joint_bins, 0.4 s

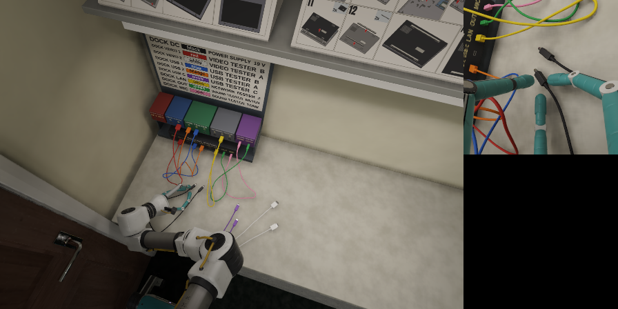R joints 70 13 -121 101 19 -94 -48, 605 -10 30, 74 -28 -61, -57 22 -79, 20, tips 0 -16 199, 15 8 200, -14 8 200. Torso joints 470. Base. Camera 300 -313 1097, 44 15 -88, 34 -94 1

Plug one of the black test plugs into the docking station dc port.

124 123 129 114 131 132 129 30 128 128 128 128 128 128 128 128 128 128 128 128 128
